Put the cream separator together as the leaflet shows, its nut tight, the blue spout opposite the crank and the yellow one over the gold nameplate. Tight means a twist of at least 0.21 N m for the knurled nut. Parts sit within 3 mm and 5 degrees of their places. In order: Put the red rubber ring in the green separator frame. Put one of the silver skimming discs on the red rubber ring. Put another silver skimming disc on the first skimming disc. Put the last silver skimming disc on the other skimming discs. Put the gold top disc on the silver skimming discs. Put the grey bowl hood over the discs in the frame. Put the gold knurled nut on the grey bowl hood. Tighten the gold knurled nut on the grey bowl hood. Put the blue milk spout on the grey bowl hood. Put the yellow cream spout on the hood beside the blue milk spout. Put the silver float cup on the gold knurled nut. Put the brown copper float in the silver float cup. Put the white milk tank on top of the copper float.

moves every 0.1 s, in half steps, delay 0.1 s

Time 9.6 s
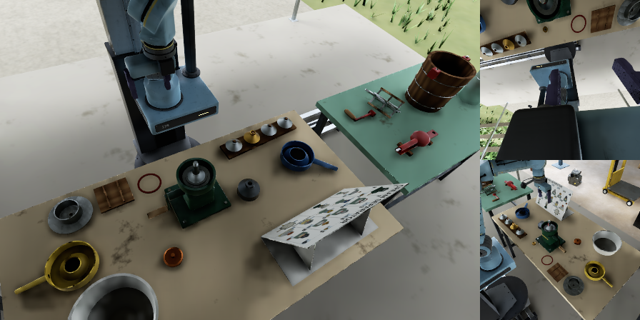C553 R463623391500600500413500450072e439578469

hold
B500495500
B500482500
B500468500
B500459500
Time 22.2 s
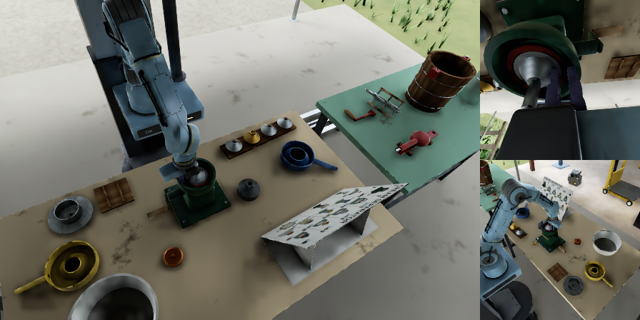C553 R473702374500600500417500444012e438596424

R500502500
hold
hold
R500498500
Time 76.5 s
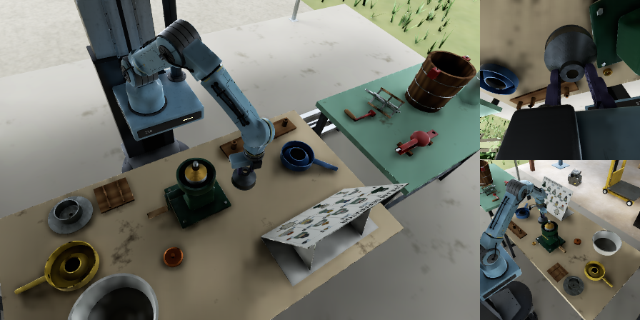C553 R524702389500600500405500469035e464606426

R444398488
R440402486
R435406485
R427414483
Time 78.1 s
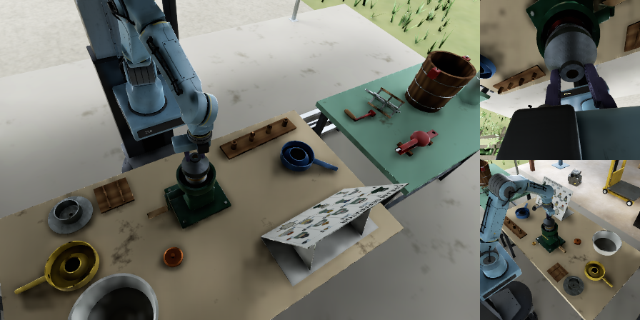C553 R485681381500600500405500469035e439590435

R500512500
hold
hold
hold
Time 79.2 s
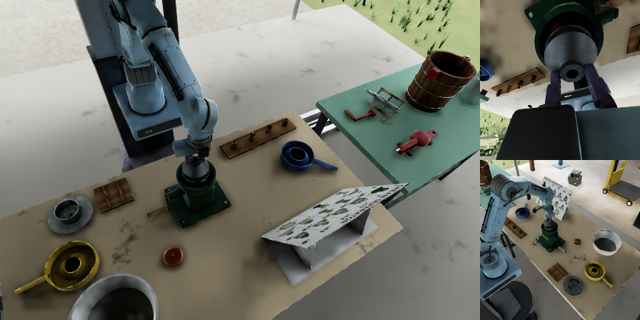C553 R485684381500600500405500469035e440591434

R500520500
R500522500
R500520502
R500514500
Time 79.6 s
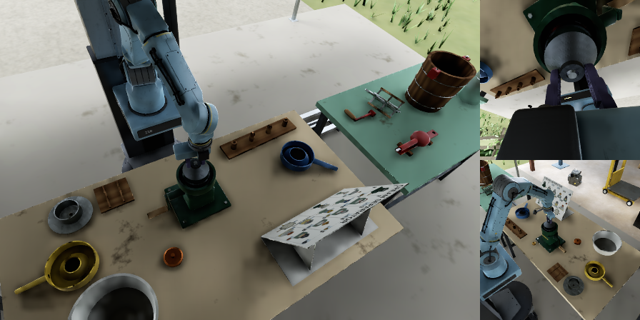C553 R485689381500600500405500469035e441592432

R498508500
R500504500
R500502500
hold
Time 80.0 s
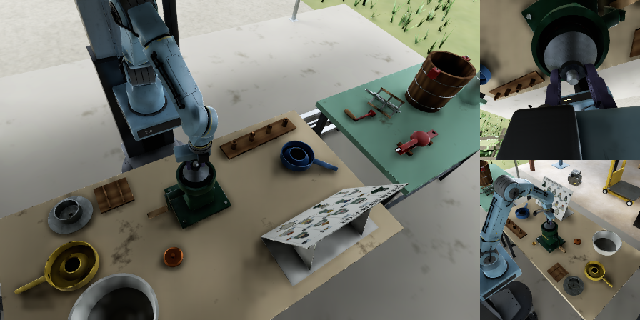C553 R485691381500600500405500469035e441593431

hold
R500500500500500500514
R500500500500500500509
hold
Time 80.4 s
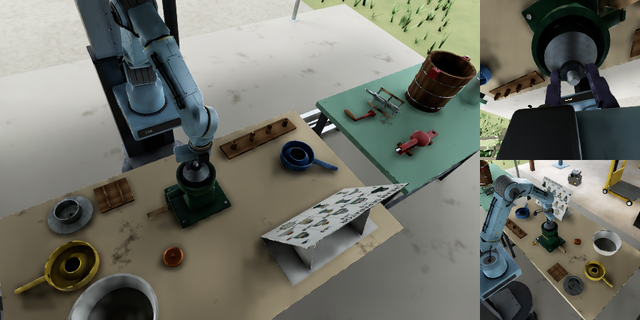C553 R485691381500600500405500469045e441593431

hold
R500498500
R500496502
R502486502
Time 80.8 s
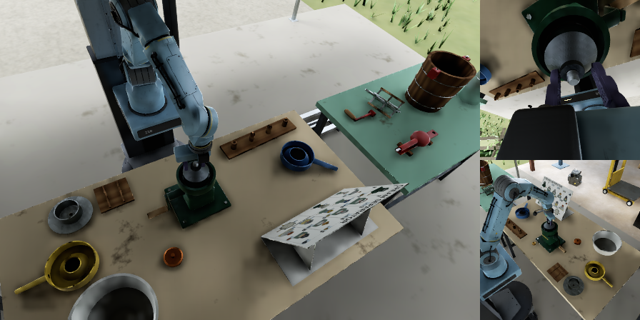C553 R485691381500600500405500469044e441593431

R502472502e489494506
R502460502
R498450502500498500500
R499458515500494500500
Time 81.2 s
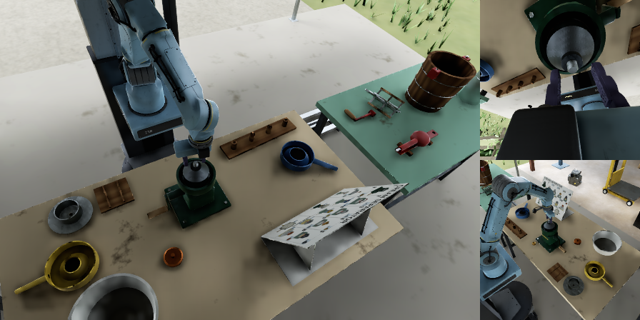C553 R485682381500600500405500468044e439590434

R496478529500486500500
R495508552502474500503
R495538573500464500500
R492560586500458500496
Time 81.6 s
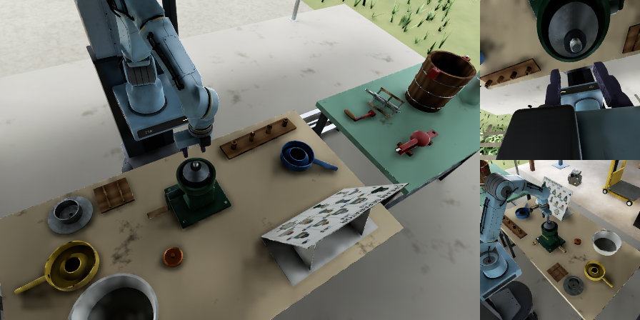C553 R485683392500600500412500452047e437587440

R490572594500456500500
R490582586500458500500
R492592577500462500500
R493602563500470500500
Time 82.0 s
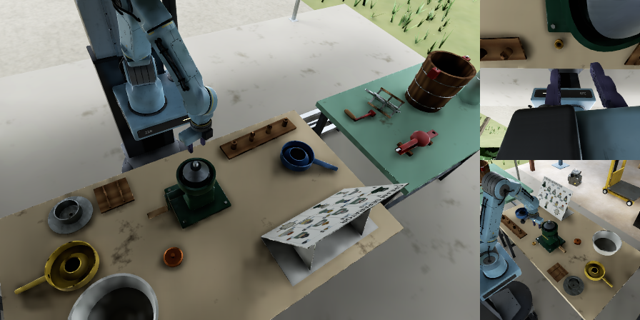C553 R483699409500600500430500429042e438586441

R494608548500476500500
R499610531500484500500
R499606516500492500500
R500590508500496500500
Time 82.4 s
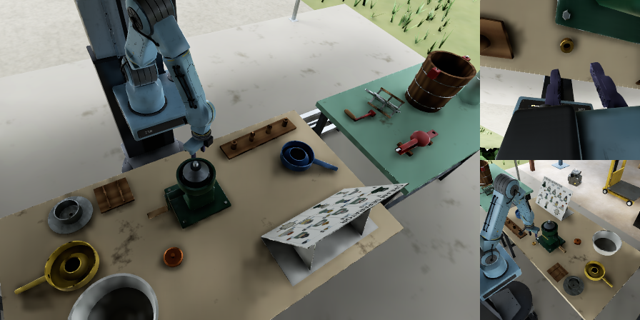C553 R483722418500600500442500419042e451595433

R499568504
R498546502
R500522500
R500510498
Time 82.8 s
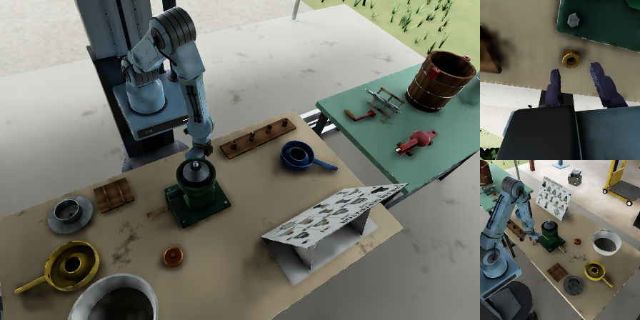C553 R482736419500600500443500418042e466606428

R500502498
hold
hold
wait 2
R500506500
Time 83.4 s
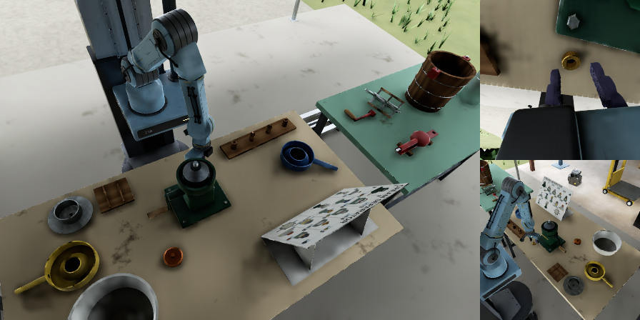C553 R482736419500600500443500418042e466606428

R500514500
R500522502
R498524502
R498524500
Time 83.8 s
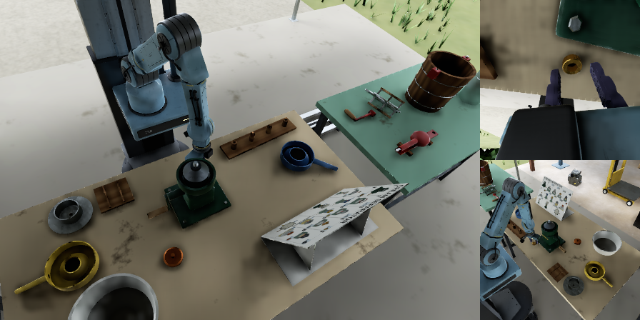C553 R482740419500600500443500418042e470609427

R498520498
R499514496
R499506496
hold
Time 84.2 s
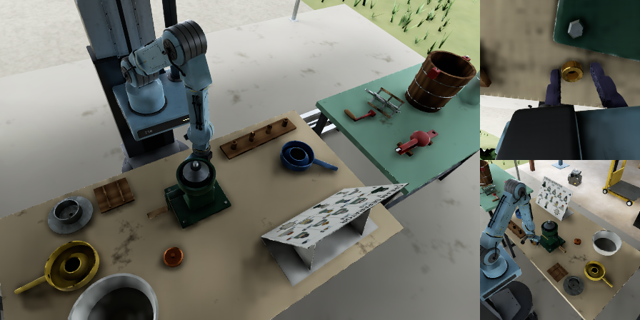C553 R482743418500600500443500418042e472612426

hold
R500500500500500500473
hold
hold
hold
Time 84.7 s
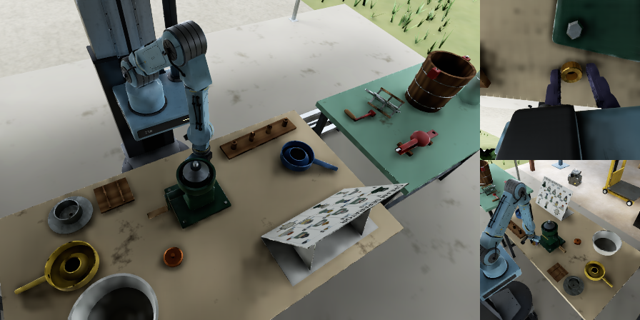C553 R482743418500600500443500418030e472612426

hold
hold
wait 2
R500498500
R498492500
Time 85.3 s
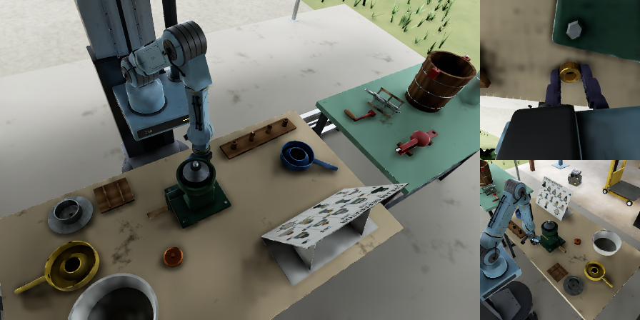C553 R482743418500600500443500418029e472612426

R498482500
R500470500
R500450498500498500500
R499430496500496500500
